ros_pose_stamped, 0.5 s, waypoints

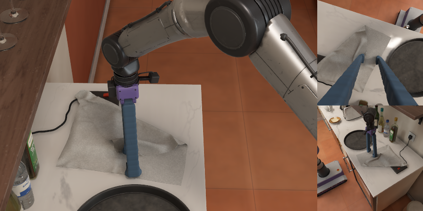R 637 -583 936, 0 0 -100, -17 98 0, 65. Camera 508 482 2085, 3 -75 -66, -100 -3 -1
pose: {position: {x: 0.6373, y: -0.5834, z: 0.9357}, orientation: {x: 0.087, y: -0.996, z: 0.002, w: 0.001}}
gripper: {position: 0.0651}

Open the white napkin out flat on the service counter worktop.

pose: {position: {x: 0.6382, y: -0.5884, z: 0.9342}, orientation: {x: 0.087, y: -0.996, z: 0.004, w: 0.001}}
gripper: {position: 0.0654}
